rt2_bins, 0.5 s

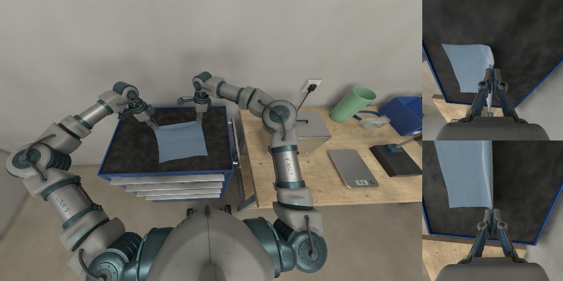R 576 16 78, -3 15 -99, 99 11 -1, 2. L 551 243 78, 2 -16 -99, 99 12 0, 2. Base. Camera 83 -3 648, 53 -5 -85, -9 -100 0

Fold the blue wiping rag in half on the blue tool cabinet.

0 67 121 110 129 127 129 254 72 122 111 128 128 128 253 128 128 128
